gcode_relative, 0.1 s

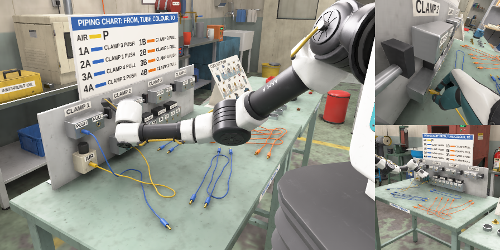R 392 -713 57, 32 -26 -91, -63 -78 0, 0, tips 15 40 124, 16 54 126, 6 45 63, -10 43 56, -22 42 51. Base. Camera 374 247 528, -18 -91 -38, -98 20 1

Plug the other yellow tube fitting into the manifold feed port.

G91 G1 X0.0 Y0.0 Z0.0 A0.0 B0.0 C0.0 S0.5
M100 (thumb) 0.0 1.0 -1.0
M100 (index) 1.0 -1.0 -1.0
